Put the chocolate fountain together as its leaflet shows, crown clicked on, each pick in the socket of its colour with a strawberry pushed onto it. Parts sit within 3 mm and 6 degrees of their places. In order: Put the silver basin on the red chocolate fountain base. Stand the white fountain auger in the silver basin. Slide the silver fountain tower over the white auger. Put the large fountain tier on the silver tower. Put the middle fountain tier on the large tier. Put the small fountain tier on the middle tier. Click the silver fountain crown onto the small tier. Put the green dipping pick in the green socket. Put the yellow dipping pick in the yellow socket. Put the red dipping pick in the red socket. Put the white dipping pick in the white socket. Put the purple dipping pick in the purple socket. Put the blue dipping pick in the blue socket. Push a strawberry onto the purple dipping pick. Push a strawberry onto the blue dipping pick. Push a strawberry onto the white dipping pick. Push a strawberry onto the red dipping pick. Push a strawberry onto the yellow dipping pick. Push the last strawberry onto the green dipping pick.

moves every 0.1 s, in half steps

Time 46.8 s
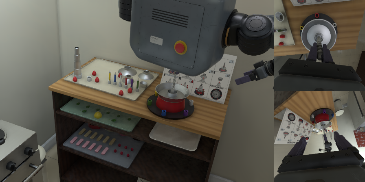C528 R628641550442564550435500424094e676545457 L559661600505600508578501437020e497561627

L500514500
L500512502
L498510500
L500508500
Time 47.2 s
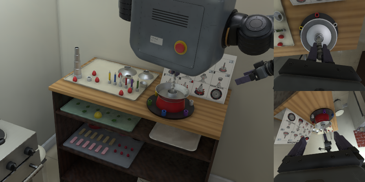C528 R628641550442564550435500424094e676545457 L559664600505600507578500437020e498563627

L500506500
L500508500
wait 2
L500506500500500500530
L500504500
L500502500
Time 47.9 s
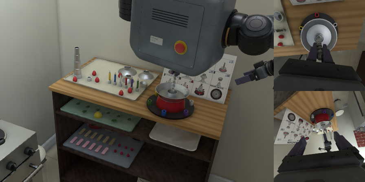C528 R628641550442564550435500424094e676545457 L559664600505600507578501437020e498563627

hold
hold
hold
hold
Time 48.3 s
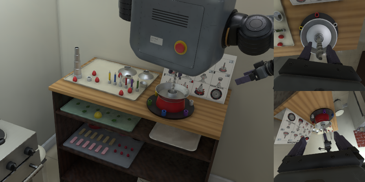C528 R628641550442564550435500424094e676545457 L559664600505600507578500437050e498563627

L500488500
L500472500
L498454500
L496442499e486458499
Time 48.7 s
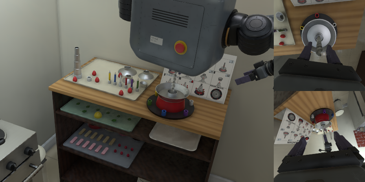C528 R628641550442564550435500424094e676545457 L559658600505600507578500437050e496560627

L488426505500498500500e476444496
L474420512500494500500e461430491
L450446527500486500500e435450488
L427478540500480500500e408486488
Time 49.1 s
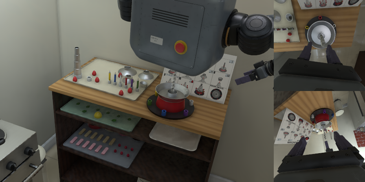C528 R628641550442564550435500424094e676545457 L553644603506600508581500441050e487547625

L417494544500480500500e397506483
L419498544500480500500
L419502544500478502500
L419502546500478500500
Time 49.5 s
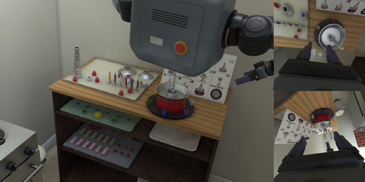C528 R628641550442564550435500424094e676545456 L535643613504600508589500455050e464550620

L419504546500478500500
L415502543500478502500
L417500544500478500500
L417498544500478500500
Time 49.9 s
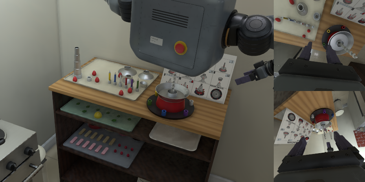C528 R628641550442564550435500424094e676545456 L519643621503600508595500469050e444557610

L413500543500478500500
L418500540502480500500
L440502527501484502500
L465502518500490502500
